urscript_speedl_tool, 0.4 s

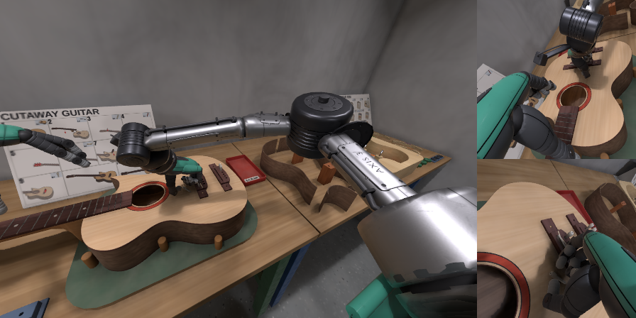R -140 339 356, 0 100 0, 49 0 87, 9, tips 18 29 106, 18 62 107, 6 43 74, -10 40 66, -21 39 59. L -327 204 214, 27 96 7, -50 20 -84, 96, tips 15 12 123, 21 -106 124, 4 -106 125, -13 -107 122, -28 -104 102. Base. Camera 1306, 3 53 84, 100 -6 0

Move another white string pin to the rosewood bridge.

speedl(in_tool([0.001, 0.000, 0.010, 0.00, 0.00, 0.00]), a=5) # right
rq_move(236) # right
set_thumb([0.000, 0.008, 0.001]) # right
set_index([-0.003, 0.004, 0.002]) # right
set_middle([-0.002, 0.000, 0.000]) # right
set_ring([0.000, 0.000, 0.002]) # right
set_little([0.001, 0.000, 0.002]) # right
speedl(in_tool([0.000, 0.000, 0.000, 0.00, 0.00, 0.00]), a=5) # left
rq_move(0) # left
set_thumb([0.000, 0.000, 0.000]) # left
set_index([0.000, 0.000, 0.000]) # left
set_middle([0.000, 0.000, 0.000]) # left
set_ring([0.000, 0.000, 0.000]) # left
set_little([0.000, 0.000, 0.000]) # left
set_base([0.000, 0.000, 0.000])
